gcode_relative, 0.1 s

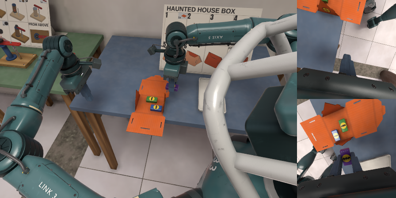R 483 -44 121, -1 0 -100, 78 -63 0, 25. L 542 259 129, -9 -14 -99, -84 54 0, 0. Base. Camera 30 216 627, 63 -22 -74, -37 -93 -3

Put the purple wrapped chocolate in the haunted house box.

T1 G91 G1 X5.7 Y19.0 Z-2.4 A0.3 B0.1 C1.3 S17.0
T2 G91 G1 X0.0 Y0.0 Z0.0 A0.0 B0.0 C0.0 S0.3
